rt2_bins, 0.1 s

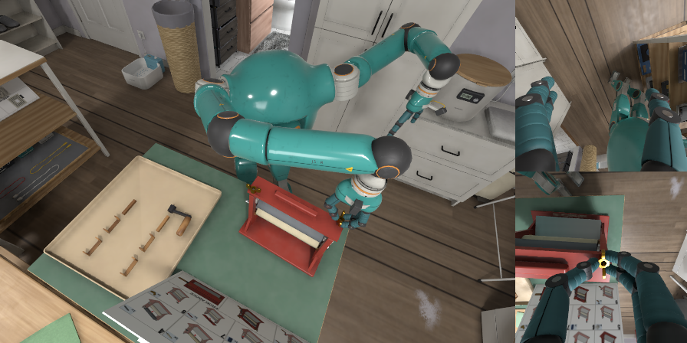R 538 5 240, 0 -1 -100, 64 77 -1, 6, tips 0 -11 146, 12 12 146, -12 12 147. L 240 420 182, 0 0 -100, 42 -91 0, 126, tips 0 75 145, 12 -74 147, -12 -74 147. Base. Camera 727 -286 782, -55 19 -81, 26 96 5

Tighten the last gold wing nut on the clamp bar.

0 128 128 128 128 127 90 255 128 128 128 128 128 128 128 128 128 128 128 128 128 128 128 0 128 128 128 128 128 128 128 128 128 128 128 128
